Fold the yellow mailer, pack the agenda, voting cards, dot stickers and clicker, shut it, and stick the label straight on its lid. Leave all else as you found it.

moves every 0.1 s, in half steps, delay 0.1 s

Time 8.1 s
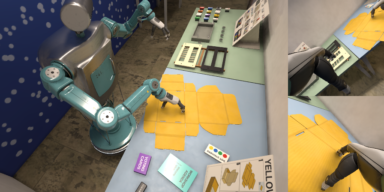C549 R519697397503600499595497470096t516488623i521606624m504606625e441648353 L511653523500600500408500540096t515512623i521394624m504394625e446654562

R473510505502508502500
R473510505502508502500
R473508507501508504500
R473508507501508504500m500496501
R473510507499506504500
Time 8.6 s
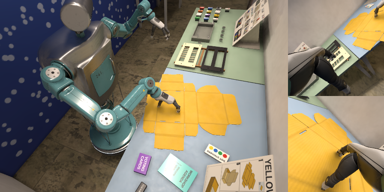C549 R513697398503600500593497464096t516487623i521606624m504606625e439651352 L511653523500600500408500540096t515512623i521394624m504394625e446654562

R475510505499506504500
R479508505501506504500
R483508504
hold
Rt499500500
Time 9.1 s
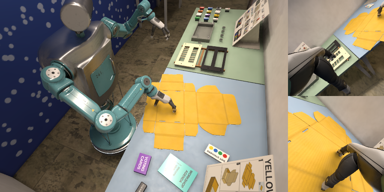C549 R508697400503600500592498461096t516487623i521606624m504606625e438652352 L511653523500600500408500540096t515512623i521394624m504394625e446654562

Rm500495501
hold
Ri500501500m500500501
Rt500495498i500507497m500503499
Rt501487494i500513493m500509495
Rt500481488i500520487m500518488
Rt505480486i500519486m500521486
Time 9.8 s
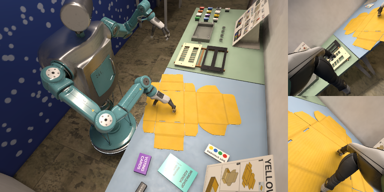C549 R508698400502600500592498461096t516480620i521613621m504612622e438652352 L511653523500600500408500540096t515512623i521394624m504394625e446654562

Rt499488489i500513489m500514489
Ri500507493m500507493
Rt497498497
hold
R504500499
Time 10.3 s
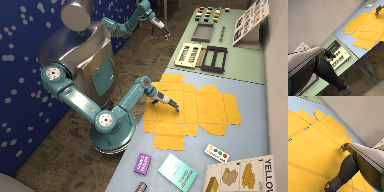C549 R508698400501600500592499461096t515464606i521630607m504630608e438652352 L511653523500600500408500540096t515512623i521394624m504394625e446654562

R515500496500496500500
R529500492500492500500
R542500487500488498500
R552500486500486498500
R556500485500486500500
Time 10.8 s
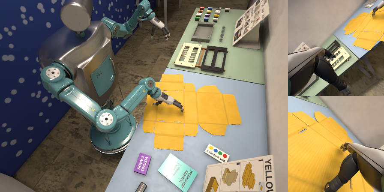C549 R515698398501600500594499467096t515463606i521630607m504630608e439651352 L511653523500600500408500540096t515512623i521394624m504394625e446654562

R556498485500486500500
R557498483500486498500e519478510
R555498483500484498500
R555500483498486498500
R550504488500488498500
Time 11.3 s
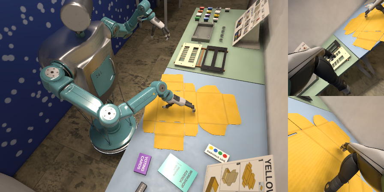C549 R531698393501600500598499481096t515463606i521630607m504630608e445645357 L511653523500600500408500540096t515512623i521394624m504394625e446654562

R535512492
R521514497500496498500
hold
R502502500
hold
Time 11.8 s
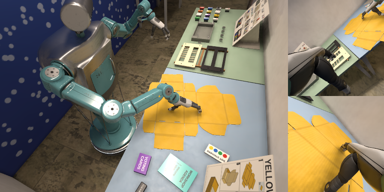C549 R536700392502600500599498485096t515463606i521630607m504630608e447645360 L511653523500600500408500540096t515512623i521394624m504394625e446654562

hold
R500502500
R500506500
R502508500
R502508500
R500506500
R500506502
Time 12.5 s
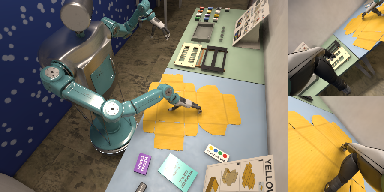C549 R537701392502600500599498485096t515463606i521630607m504630608e447645361 L511653523500600500408500540096t515512623i521394624m504394625e446654562

R500508502
R500500500t501501500
hold
Rt501501501
hold
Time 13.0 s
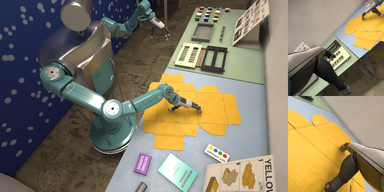C549 R537701392502600500599498485096t515463605i521630607m504630608e447645361 L511654523500600500408500540096t515512623i521394624m504394625e446654562

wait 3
R502502500
R502504500
R500506500
R500506500500502500500
R498506502t501501501
R494506501m500500501
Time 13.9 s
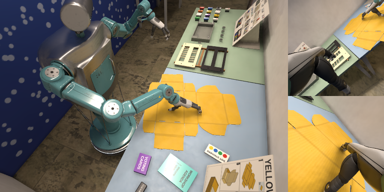C549 R537701392501600500599499484096t515463606i521630607m504631607e447645361 L511653523500600500408500540096t515512623i521394624m504394625e446654562

R490506503500504500500
R483508504500506500500
R481508504498506498500
R479508503498506500500m500497502
R479508505500506500500
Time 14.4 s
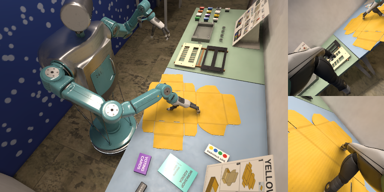C549 R534701393502600500598498481096t515464606i521630607m504632608e446646360 L511653523500600500408500540096t515512623i521394624m504394625e446654562

R479508505500506500500m500498501
R479508503500506500500
R479510503500506500500m500498501
R479508505500506500500m500497501
R479508505500506500500
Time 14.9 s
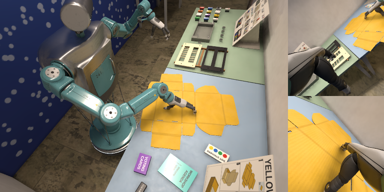C549 R529701394502600500597498476096t515464606i521630607m504632608e444648358 L511653523500600500408500540096t515512623i521394624m504394625e446654562

R479508505500506500500t502501501
R479508503500506500500m500497502
R479510503500506500500
R479510503500506500500
R479508505500506500500t500501501m499497502
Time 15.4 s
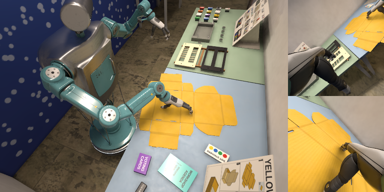C549 R524701395502600500596498471096t516464606i521630607m505631608e442650356 L511653523500600500408500540096t515512623i521394624m504394625e446654562

R479508505
R479510505498506500500
R479510503500506500500
R479510505500506500500
R477510503500506500500
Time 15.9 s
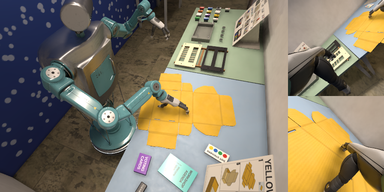C549 R520701396502600500594498467096t515464606i521630607m504631608e441652355 L511653523500600500408500540096t515512623i521394624m504394625e446654562

R477510503500506500500
R479508503500506500500m500498501
R479508505498506502500
R479508505498506500500
R481510506500504500500
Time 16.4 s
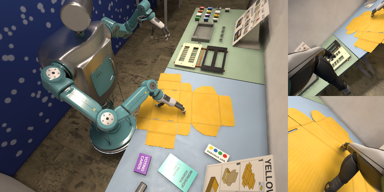C549 R516701397502600499593498462096t516464606i521630607m504630608e439653355 L511653523500600500408500540096t515512623i521394624m504394625e446654562

R483508504
R490508503500502500500
Rt500501500m500498501
hold
hold
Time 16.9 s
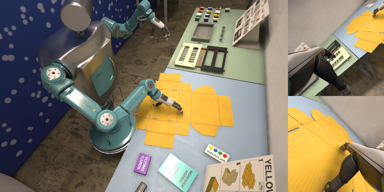C549 R513701398502600500592498460096t515464606i521630607m504631608e438654354 L511653523500600500408500540096t515512623i521394624m504394625e446654562

R498498500
R502488502
R512480500498496498500t500500501
R523478497498492498500m500501500
R531484492498488498500t500499500
R537488491499486496500
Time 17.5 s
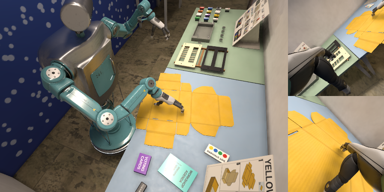C549 R515698398502600499593497463096t515464607i521630607m504629609e440653354 L511653523500600500408500540096t515512623i521394624m504394625e446654562

R542490489499484494500
R542490489499484496500
R537492491499488496500
R529494494499492496500
R514500498500494498500
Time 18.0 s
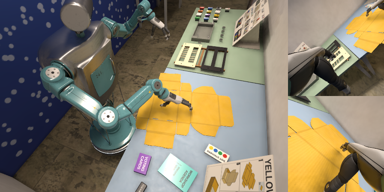C549 R526695395506600498597493476096t515464606i521630607m504630609e442649355 L511653523500600500408500540096t515512623i521394624m504394625e446654562

R504500499
hold
hold
Ri503494506m500495507
hold
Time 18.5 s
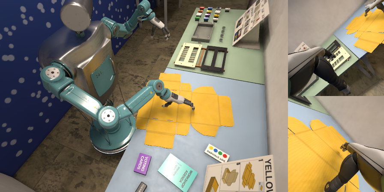C549 R527695395507600498597493478096t515464606i522629608m504630610e442649355 L511653523500600500408500540096t515512623i521394624m504394625e446654562

Ri502494506m500495507
Ri500499502m500496506
Ri500502500m500498504
Ri500504498m500501502
Ri501505497m500505500
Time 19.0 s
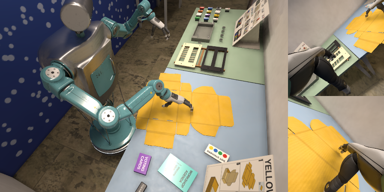C549 R527695395507600498597493478096t515464606i524627613m504625619e442649355 L511653523500600500408500540096t515512623i521394624m504394625e446654562

Rm500505499
Rm500506499
Rm500506498
Rm500506498
hold
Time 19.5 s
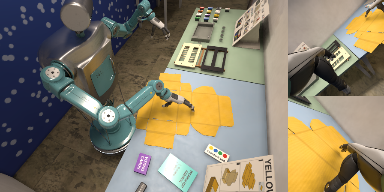C549 R527695395507600498597493478096t515464606i525631610m504634617e442649355 L511653523500600500408500540096t515512623i521394624m504394625e446654562

Rm500502499
R500504500
R500508502
R500512502e502498500
R500512500
R500510498
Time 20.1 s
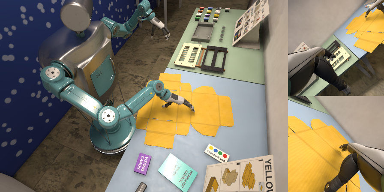C549 R527697395507600498597493478096t515464606i525631610m504636616e442649355 L511654523500600500408500540096t515512623i521394624m504394625e446654562

R500510498
R500510500
R500510502
R500512502
R500510500
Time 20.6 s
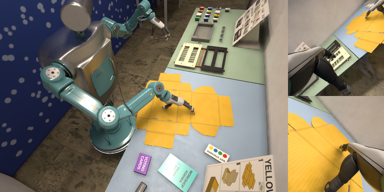C549 R527700395507600498597493478096t515464606i525631610m504636616e442650356 L511653523500600500408500540096t515512623i521394624m504394625e446654562

R500510500
R500512500
R500500500
hold
hold
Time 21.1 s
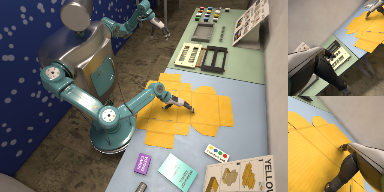C549 R528700395506600498597494478096t515463606i525631610m504637616e442650356 L511654523500600500408500540096t515512623i521394624m504394625e446654562

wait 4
R498504500
R498506500
R500506500500500498500
R500508500
hold
hold
